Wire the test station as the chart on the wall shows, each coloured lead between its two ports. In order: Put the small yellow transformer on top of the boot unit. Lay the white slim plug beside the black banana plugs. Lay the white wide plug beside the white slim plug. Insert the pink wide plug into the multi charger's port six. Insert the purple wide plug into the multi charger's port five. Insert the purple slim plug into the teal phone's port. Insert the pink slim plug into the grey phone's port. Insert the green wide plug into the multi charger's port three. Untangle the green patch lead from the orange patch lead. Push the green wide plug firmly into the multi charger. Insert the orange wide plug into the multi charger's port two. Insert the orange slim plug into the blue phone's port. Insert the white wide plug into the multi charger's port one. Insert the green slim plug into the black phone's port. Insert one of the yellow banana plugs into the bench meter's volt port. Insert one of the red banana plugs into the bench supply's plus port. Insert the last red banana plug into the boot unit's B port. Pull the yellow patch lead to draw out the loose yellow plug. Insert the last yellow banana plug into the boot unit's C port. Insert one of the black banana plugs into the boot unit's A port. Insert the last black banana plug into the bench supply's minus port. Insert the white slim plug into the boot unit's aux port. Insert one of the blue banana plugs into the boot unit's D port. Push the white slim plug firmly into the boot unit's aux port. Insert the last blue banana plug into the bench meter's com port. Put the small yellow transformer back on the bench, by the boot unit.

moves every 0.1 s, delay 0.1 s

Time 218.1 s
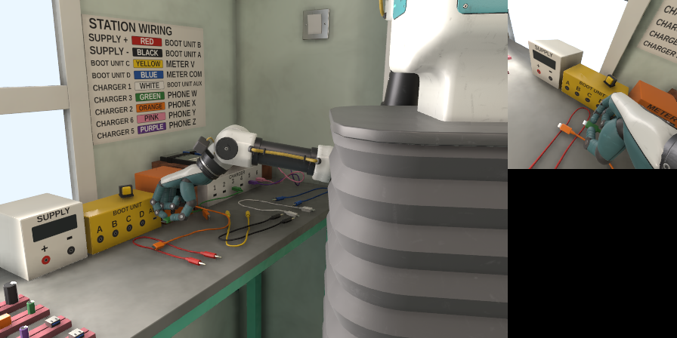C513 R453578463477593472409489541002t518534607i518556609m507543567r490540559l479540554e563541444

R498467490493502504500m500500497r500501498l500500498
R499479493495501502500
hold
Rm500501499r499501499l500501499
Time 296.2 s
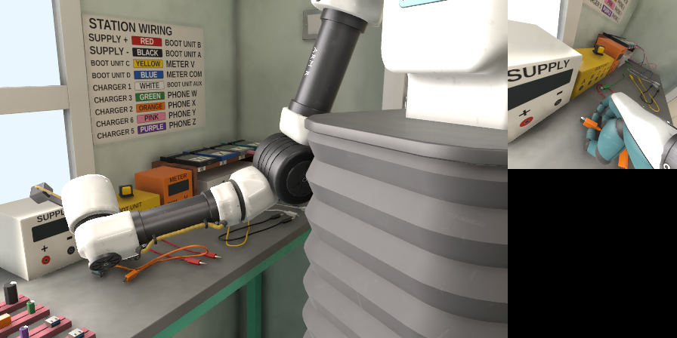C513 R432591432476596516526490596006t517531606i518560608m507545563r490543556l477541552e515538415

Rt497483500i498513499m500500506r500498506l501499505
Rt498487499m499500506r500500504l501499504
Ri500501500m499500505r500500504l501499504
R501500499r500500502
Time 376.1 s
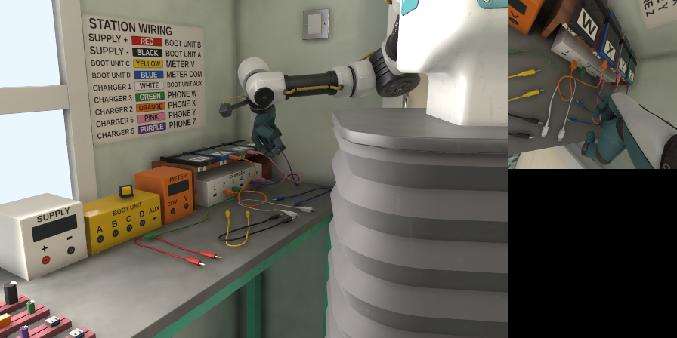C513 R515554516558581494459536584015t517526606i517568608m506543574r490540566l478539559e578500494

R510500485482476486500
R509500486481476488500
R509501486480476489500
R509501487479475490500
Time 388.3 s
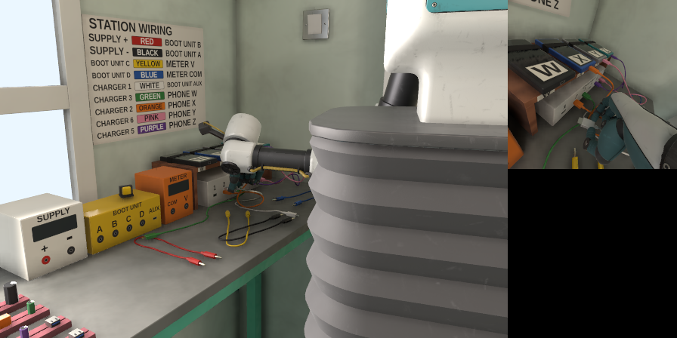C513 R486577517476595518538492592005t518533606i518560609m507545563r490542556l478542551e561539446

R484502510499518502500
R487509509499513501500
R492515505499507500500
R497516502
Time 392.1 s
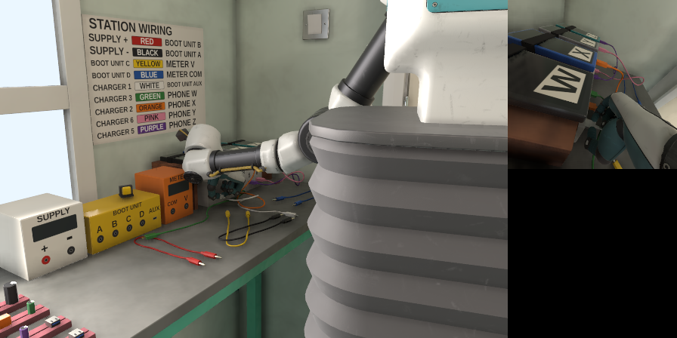C513 R477585524481595525569495572003t516534606i518559610m507545563r490543556l478542551e535530450

R502498498501499500500t500495501i500504500
R507500495502491497500t500494500i499507498m500499503r500498502l501499502
R511501493502484494500t501499501i501493498m500499512r500497510l501497508
R510501494501486495500t501500500i501493498
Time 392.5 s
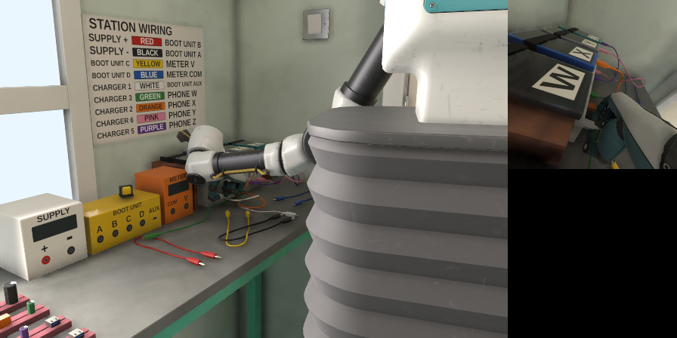C513 R478585523482595525564492576011t516528606i517565609m507544565r490542558l478541553e537531449

R504499497501493498500t501500500
Ri501494499
hold
Ri500495500
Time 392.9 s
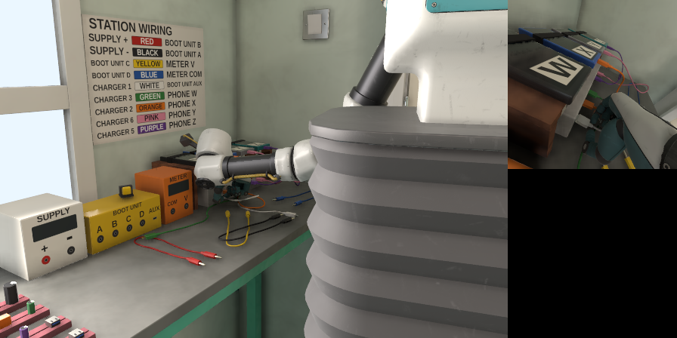C513 R480586522482595524556490582006t517529606i519555608m507544574r490540566l479539560e542534448

Rt501506499i501497498m499500499r500500499
Rt501515494i502490492m500500497r500500497l500501498
Rt502522489i504483487l501500497
Rt503520488i504482486m500500497r500500497l501500497
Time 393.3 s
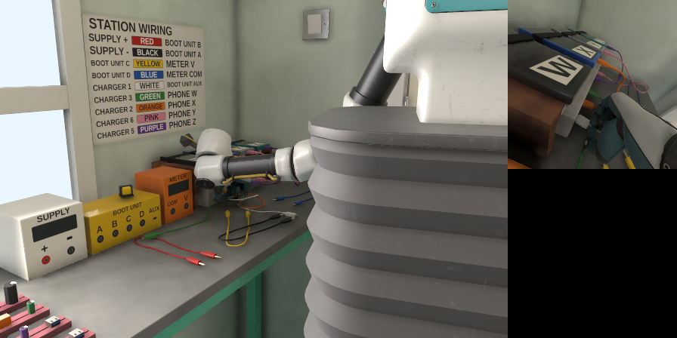C513 R480586522482595524556490582000t518535605i520552607m506544572r490540564l479539558e542534448

R499498499t503520488i504481485m500500497r500500497l501501497
Rt502518489i504481486m500500497r500500497l501500497
R498497500t502515492i504483489m500500497r500500497l500500498
R496497502500501500500t502517489i504481486m500500497r500500497l500500498
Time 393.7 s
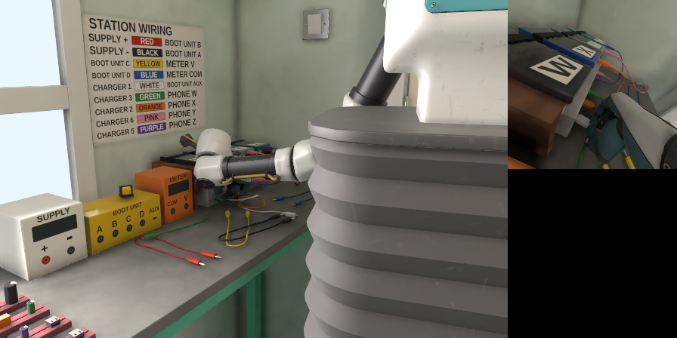C513 R480586522482595524556490582000t518537605i519551608m507544569r490540561l479540555e542534447

R493497504500502500500t503520487i505479483m500500497l500500498
R490496505500503500500t503522485i505478481m500500497r500501498l500501498
R489495506501503501500m500500497r500501498
R489495505501502501500l500501499
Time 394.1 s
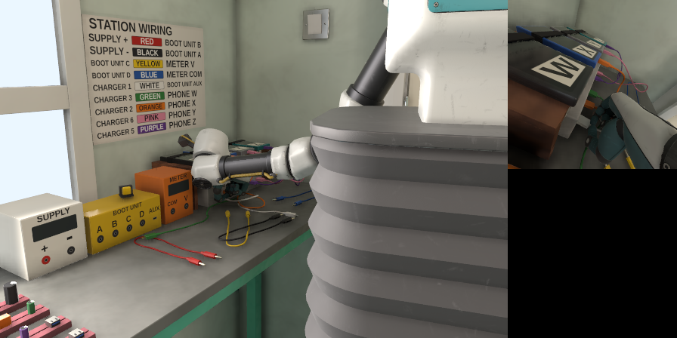C513 R479586523484596524559490580000t516537606i519551608m507544565r490541558l479540552e540533448

Rm500501498r499501499l500501499
hold
hold
R494496501t505519488i505481484m500500501r500501500
R497496498t503509494i502493492m500500502r500500502l501499502
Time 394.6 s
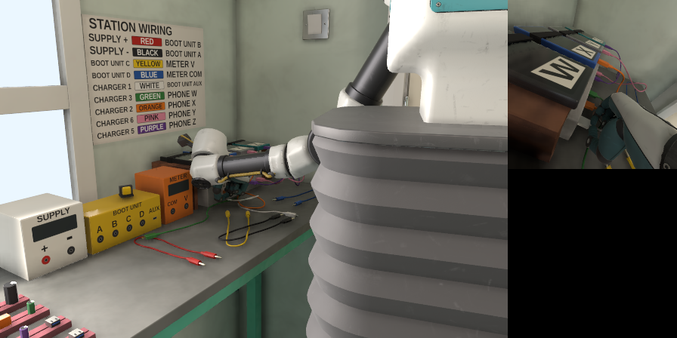C513 R479586523485596525560489579000t516537606i519551608m507545563r490542557l478541551e538532449

R498496498t502496499i499508498m500499506r500499506l501498506
R498496498t502491501i499513499m499499510r500499505l501498507
R500491498t501489503i498514500
R502486496t501493503i499509502r500500502l500500503
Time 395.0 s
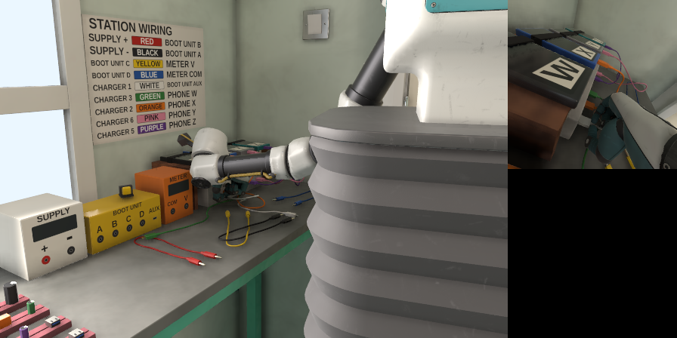C513 R479585522483595525560490580001t517535604i519558606m507544569r490541562l479539556e540533448

R506481492500498500500t501499501i500501501m500500502r500500502
R509478487500493500500t500502499i500497500r500500502
R514480483500484500500t500502499r500500502
R518484481500475499500i500498500
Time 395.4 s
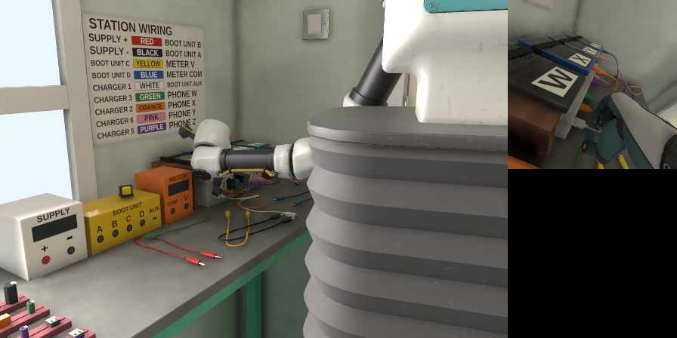C513 R480579520482595524557490582011t518529607i518565608m506543574r490541564l479539559e544535447

R520490481500472499500t500501500
R519493482500474500500
R516496485500481501500
R511498489500488500500
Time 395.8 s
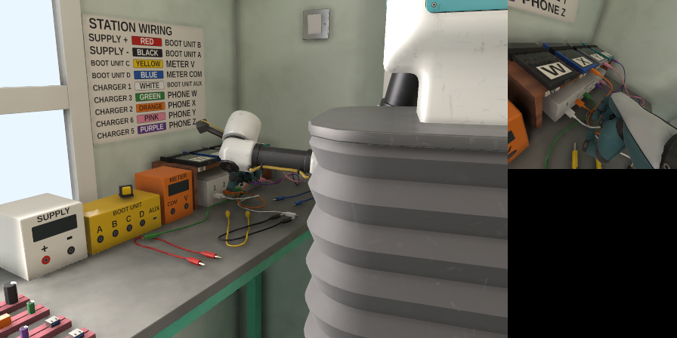C513 R487575513476596517527489596008t518531606i518564608m506543574r490541565l479539559e563540443

R506499494
R502499497500498500500
R500499499
hold
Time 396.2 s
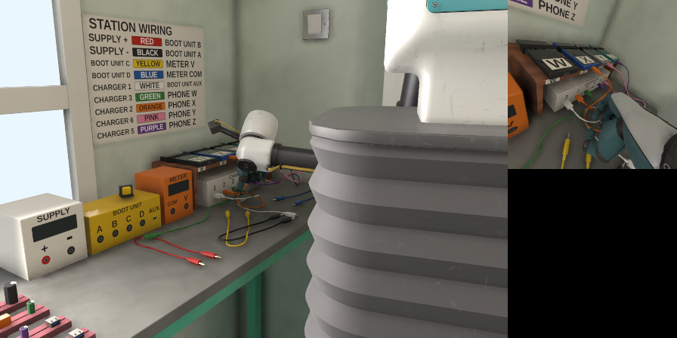C513 R491575510474596514516490598008t518531606i518564608m506543574r490541565l479539559e571540442

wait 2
B500500501
B499502510
B497505527
B495508545
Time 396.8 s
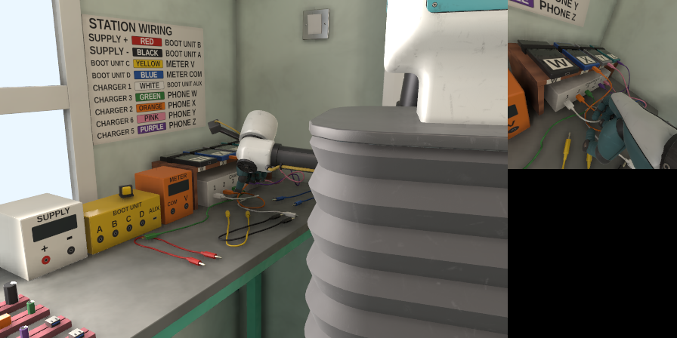C513 R489575510474595514515490598008t518531606i518564608m506543574r490541565l479539559e570540442

B495510557
B494510560
B495509556
B496508544
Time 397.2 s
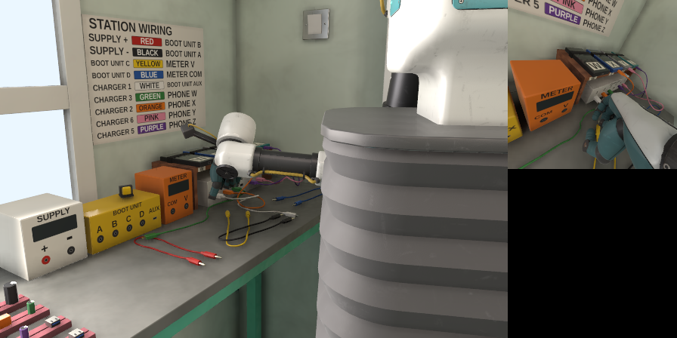C513 R472575493472595510500490599008t518531606i518564608m506543574r490541565l479539559e562540439

B498505525
hold
hold
hold
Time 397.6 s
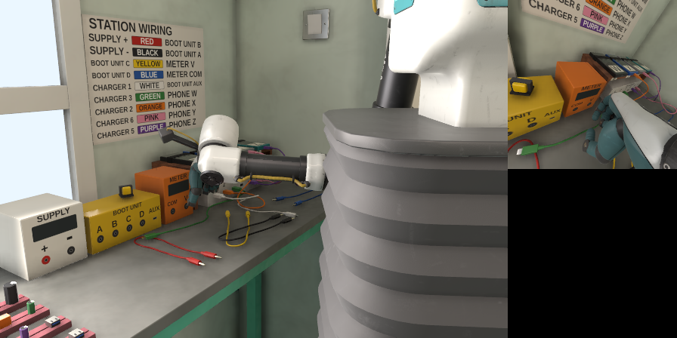C513 R463575483471595508492489599008t518531606i518563608m506543574r490541565l479539559e557540437

hold
hold
R499501499500496500500
R499504500500491500500
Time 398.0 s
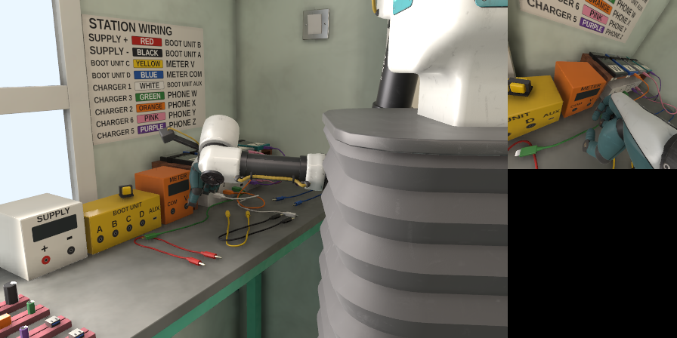C513 R463575483471595507492490599008t518531606i518563608m506543574r490541565l479539559e558540437

R499507501500482500500
R499508501501475500500
R499509501501473500500
R498508500500475500500
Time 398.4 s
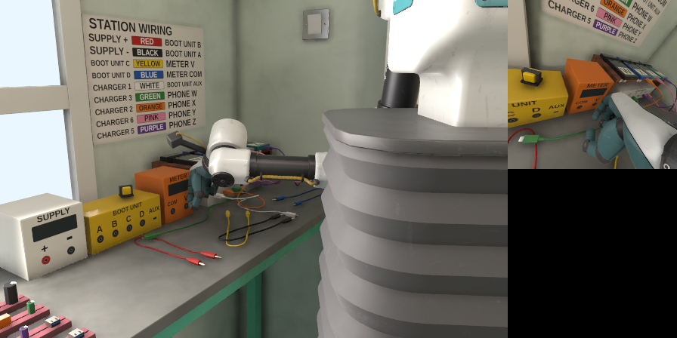C513 R463578483471596502471490595008t518531606i518563608m506543574r490541565l479539559e563539442

R498506500500481500500
R498504500500488500500
R499503499500494500500
hold
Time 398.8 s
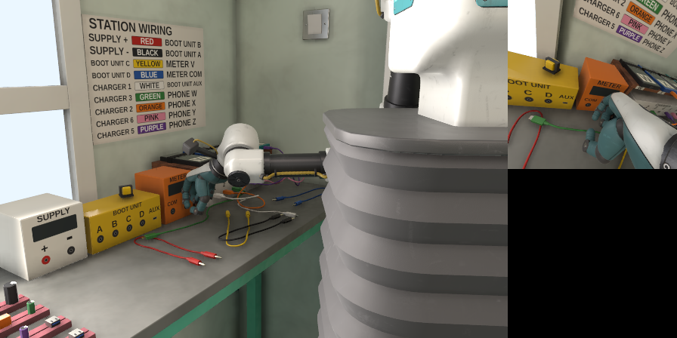C513 R462581484471596494447489584008t518531606i518563608m506543574r490541565l479539559e568537448

hold
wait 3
R498499500
hold
R498499499
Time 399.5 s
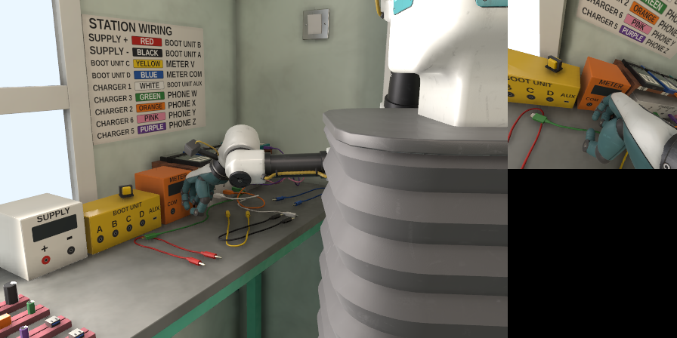C513 R462582484472596493445489583008t518531606i518563608m506543574r490541565l479539559e568537449

hold
hold
hold
R496511497500497500500t500501499i500498499
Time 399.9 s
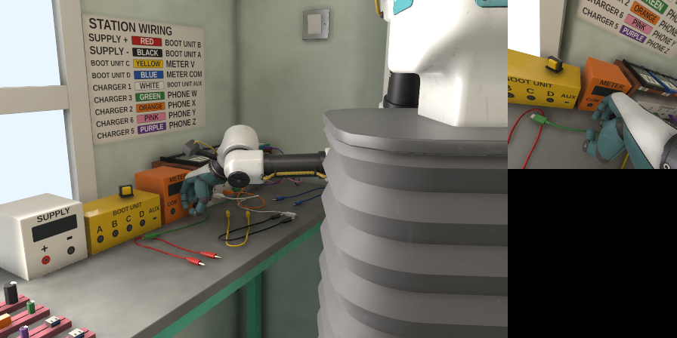C513 R461582483471596493445489583008t518531606i518563608m506543574r490541565l479539559e568537449

R492522495500495500500t500503498i500496498m500500498r500500498l500500498
R493525495t500501500i500498500m500501500r500500501l501500500
R496518497t500502499i500497499m500500499r500500499l500500499
R499511498t500499501i500501501m500500501r500500502l500500501
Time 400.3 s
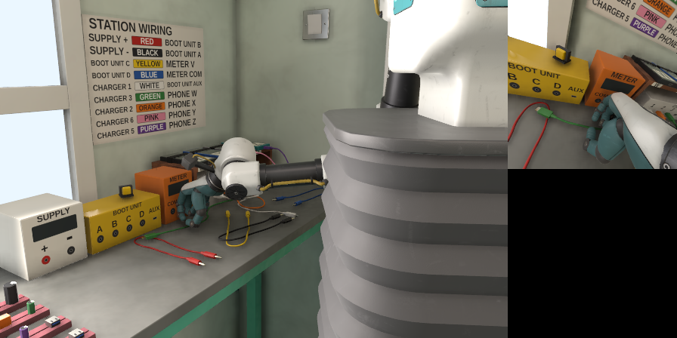C513 R459589482472596492442490581005t518533605i518561607m506544573r490541565l479539559e565538446

R499506499m500500501
hold
Rt500498502
hold
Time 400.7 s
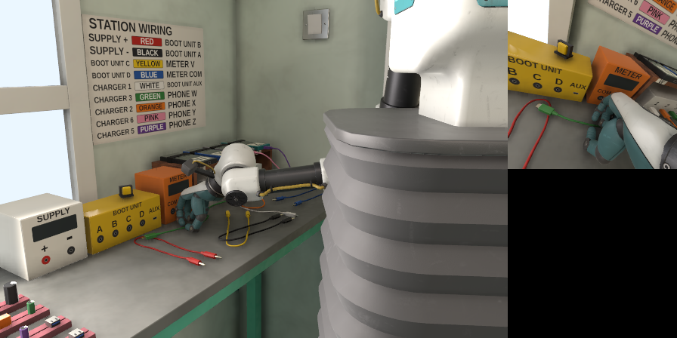C513 R459591482472596492442489581005t518533605i518562608m506544574r490541566l478539559e564538445

Rt500503502i500495500
R500502499
Rt500503501i501495500
Rt500502501i501495500
Ri501495500
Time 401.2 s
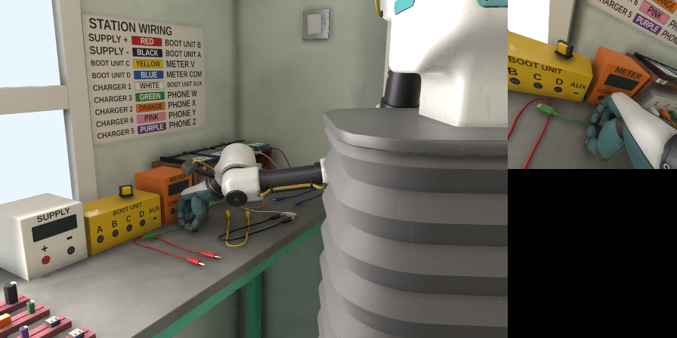C513 R459591482472596492442489581000t518536605i519557608m506544574r490541566l478539559e564538445

Rt499496501i500495499
Rt499499500i500498498r500500499
Rt500502499i501496497m500500497r500500497l500500498
R501500500l501500497
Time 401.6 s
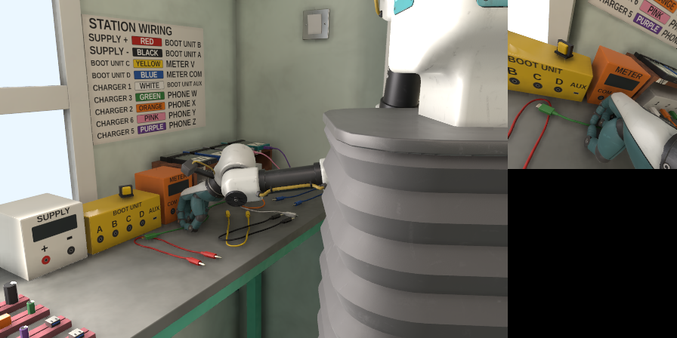C513 R459591482472596492442489581000t518537604i519552607m506544574r490541566l478539559e564538445

R501497500m500500497r500500497
R502496499t500503500m500500497r500500497l501501497
R504496498500501500500i500497499m500500497r500500497
R510497498500504500500t500501500i500498499m500500497r500500497l500500498
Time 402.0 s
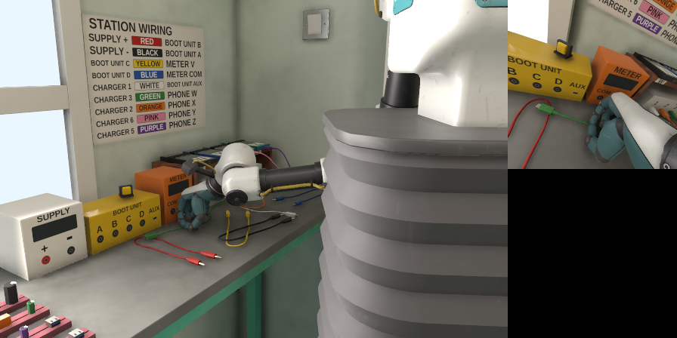C513 R460591482472596492442490581000t518538605i520552607m506544569r490541562l479540556e565538445

R517497498500509500500t500501500i500498499m500500497l500500498
R522498498500512500500r500501499l500501499
R525498498501515500500m500501500
R524500497501515500500m500500501l500500501
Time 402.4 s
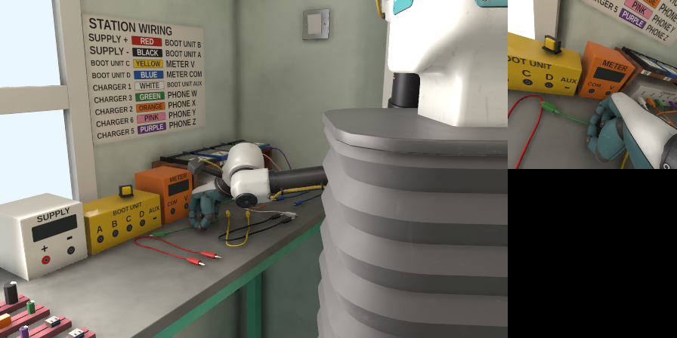C513 R466591482471596495452490587000t518538605i519552607m506544566r490541559l479541554e569538444

R522502497500513500500i500498499r500500501
R516502497500509500500
R511502497500505500500t500501500m500500501
R506501498t500500501i500500499
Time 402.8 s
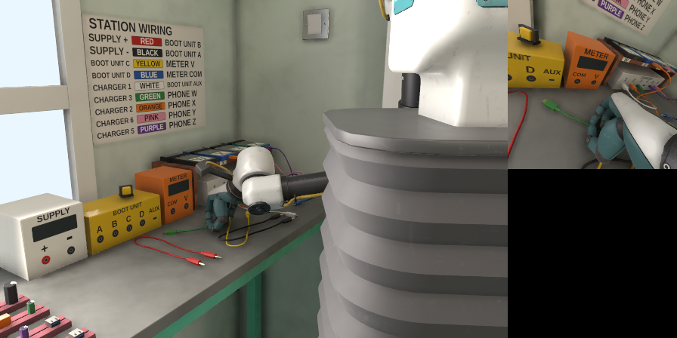C513 R474591482470595500466489594000t518538605i519552607m506544567r490541560l478540554e575538441

R503501499t499495501i499507500m500500502r500500502l500500502
Rt499490502i498514501m500500505l501499504
Rt499488502i498515500m500500505r500500502
Rt499488503i499510500m500500505r500500502l501499503
